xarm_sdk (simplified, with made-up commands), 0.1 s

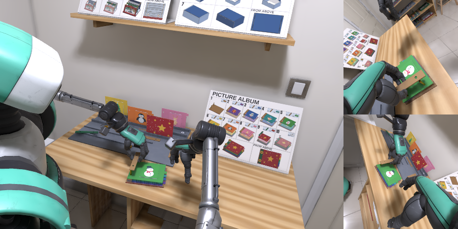R 481 20 167, -1 -2 -100, 6 100 -2, 86, tips 15 -4 124, 24 97 126, 6 97 125, -10 41 66, -21 39 60. L 406 246 72, 3 1 -100, -83 55 -2, 15, tips 15 -32 124, 24 -62 125, 6 -62 125, -10 -43 56, -22 -42 51. Base. Camera 147 -502 679, 42 78 -45, 89 -44 8
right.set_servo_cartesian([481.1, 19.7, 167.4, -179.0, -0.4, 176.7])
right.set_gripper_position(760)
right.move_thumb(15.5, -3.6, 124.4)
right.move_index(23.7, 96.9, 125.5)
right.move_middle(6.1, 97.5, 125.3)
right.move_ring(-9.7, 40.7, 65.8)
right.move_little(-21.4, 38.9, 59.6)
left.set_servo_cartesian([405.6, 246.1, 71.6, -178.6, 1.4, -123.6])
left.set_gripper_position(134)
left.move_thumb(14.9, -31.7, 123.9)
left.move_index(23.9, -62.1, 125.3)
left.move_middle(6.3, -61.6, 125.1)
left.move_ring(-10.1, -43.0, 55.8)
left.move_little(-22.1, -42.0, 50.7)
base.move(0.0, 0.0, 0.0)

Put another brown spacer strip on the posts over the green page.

right.set_servo_cartesian([481.4, 19.2, 167.6, -179.0, -0.4, 176.7])
right.set_gripper_position(757)
right.move_thumb(15.5, -3.5, 124.4)
right.move_index(23.7, 97.1, 125.5)
right.move_middle(6.0, 97.6, 125.3)
right.move_ring(-9.8, 40.8, 65.9)
right.move_little(-20.9, 39.2, 59.7)
left.set_servo_cartesian([397.6, 248.6, 65.6, -178.9, 1.6, -123.7])
left.set_gripper_position(5)
left.move_thumb(15.9, -46.3, 119.2)
left.move_index(22.9, -55.6, 123.1)
left.move_middle(5.7, -53.6, 122.0)
left.move_ring(-10.5, -43.4, 55.6)
left.move_little(-21.7, -42.0, 50.6)
base.move(0.0, -0.1, 0.0)
